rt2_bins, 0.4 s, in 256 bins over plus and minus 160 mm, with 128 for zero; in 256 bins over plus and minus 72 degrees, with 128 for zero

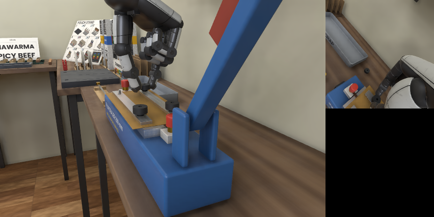R 571 -26 102, 0 -1 -100, 95 32 -1, 6, tips 23 47 176, 22 86 178, 9 64 89, -14 60 80, -31 60 72. Base. Camera 411 -507 205, 37 88 -31, 92 -39 0

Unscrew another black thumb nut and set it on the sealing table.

0 128 129 129 128 128 178 255 128 128 128 128 127 128 128 128 128 128 128 128 128 128 128 128 128 128
